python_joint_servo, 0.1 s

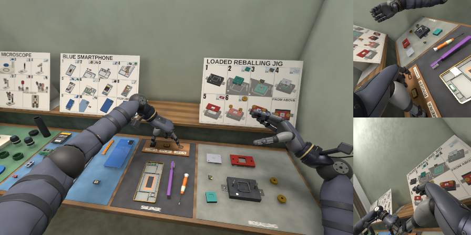R joints 22 20 10 97 99 -55 9, 589 -198 1008, 13 99 -6, 90 -10 42, 96, tips 15 -12 123, 21 106 124, 4 106 125, -13 107 122, -28 104 102. L joints 70 23 -56 53 93 -81 -67, 653 133 835, 3 0 -100, -3 100 0, 71, tips 15 12 123, 15 -105 123, 6 -43 74, -10 -40 66, -21 -39 60. Torso joints 594. Base. Camera 138 12 1325, 82 11 -56, 14 -99 0
right.servo_j([0.387, 0.343, 0.170, 1.693, 1.723, -0.966, 0.149])
right.gripper.move(0.096)
right.move_thumb(0.015, -0.012, 0.123)
right.move_index(0.021, 0.106, 0.124)
right.move_middle(0.004, 0.106, 0.125)
right.move_ring(-0.013, 0.107, 0.122)
right.move_little(-0.028, 0.104, 0.102)
left.servo_j([1.220, 0.398, -0.980, 0.918, 1.615, -1.412, -1.171])
left.gripper.move(0.071)
left.move_thumb(0.015, 0.012, 0.123)
left.move_index(0.015, -0.105, 0.123)
left.move_middle(0.006, -0.043, 0.074)
left.move_ring(-0.010, -0.040, 0.066)
left.move_little(-0.021, -0.039, 0.060)
torso.move(0.594)
base.move(0.000, 0.000, 0.000)

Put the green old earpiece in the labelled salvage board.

right.servo_j([0.386, 0.343, 0.169, 1.695, 1.722, -0.966, 0.151])
left.servo_j([1.204, 0.419, -0.977, 0.959, 1.617, -1.413, -1.164])
left.gripper.move(0.060)
left.move_thumb(0.015, 0.001, 0.124)
left.move_index(0.015, -0.092, 0.125)
left.move_middle(0.006, -0.043, 0.075)
left.move_little(-0.021, -0.039, 0.059)
